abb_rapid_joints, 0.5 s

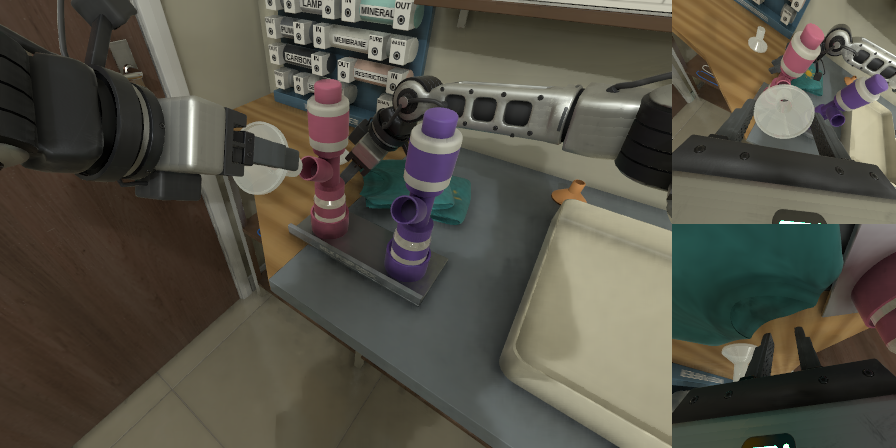R joints 88 40 -98 73 -78 48 -18, 619 -176 38, 38 41 -83, -73 69 0, 30. L joints 118 40 -102 130 63 -44 77, 417 -12 220, 55 -61 -58, -61 -76 22, 75. Torso joints 374. Base. Head -15 43. Camera 120 -21 392, 71 -19 -68, -26 -97 0
T_ROB_R: MoveAbsJ [88.1,40.2,-97.8,73.2,-78.5,48.2,-18.1], vmax, fine, tool0;
T_ROB_R: g_MoveTo 29.5;
T_ROB_L: MoveAbsJ [117.8,39.8,-102.0,129.9,63.4,-44.2,77.4], vmax, fine, tool0;
T_ROB_L: g_MoveTo 75.0;
Set_torso [374.1];
Set_base [0.0,0.0,0.0];
Set_head [-14.9,43.1];

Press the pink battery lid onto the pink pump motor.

T_ROB_R: MoveAbsJ [87.0,43.9,-96.6,73.0,-76.7,49.2,-22.9], vmax, fine, tool0;
T_ROB_L: g_MoveTo 65.0;
Set_base [-0.1,0.0,0.0];
